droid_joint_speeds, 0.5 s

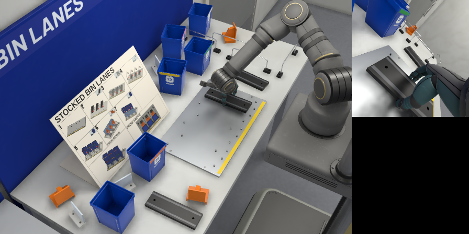R joints -134 -68 -125 115 -99 83 156, 421 -78 34, 0 0 -100, 0 -100 0, 52, tips 12 5 105, 17 70 105, 3 71 105. Torso joints 595. Base. Camera 6 989 1159, 35 -57 -74, -86 -52 -1

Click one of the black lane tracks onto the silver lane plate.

[-0.01, -0.03, -0.04, 0.00, -0.07, -0.04, 0.06, 0.53, 0.000, 0.000, 0.000, 0.000, 0.000, 0.000, 0.000, 0.000, 0.000, 0.001, 0.000, 0.000, 0.000]
